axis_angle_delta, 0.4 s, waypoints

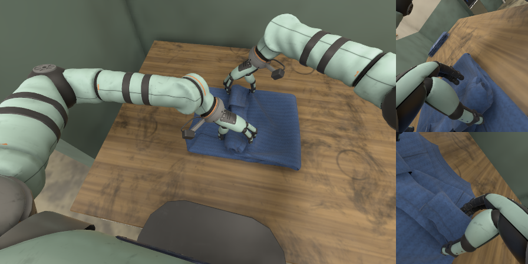R 573 -8 56, 1 -19 -98, -5 98 -19, 65, tips 12 1 105, 18 78 106, 3 78 106. L 390 -16 57, 1 -19 -98, -5 98 -19, 70, tips 13 2 105, 18 -80 106, 3 -80 105. Base. Head 14 52. Camera 151 19 512, 45 15 -88, 24 -97 -4

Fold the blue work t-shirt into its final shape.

right position: -0.3 -0.2 0.1; rotation: 1.00 0.07 -0.01 8.6; gripper: 8.1; thumb: 0.0 -0.9 -0.1; index: 0.0 0.8 -0.1; middle: 0.0 0.9 -0.1
left position: 0.3 -0.3 0.1; rotation: 1.00 0.06 0.00 8.2; gripper: 8.1; thumb: 0.0 0.7 -0.1; index: 0.0 -0.7 -0.1; middle: 0.0 -0.7 0.0
base: 0.0 0.0 0.0
head: -0.1 0.0
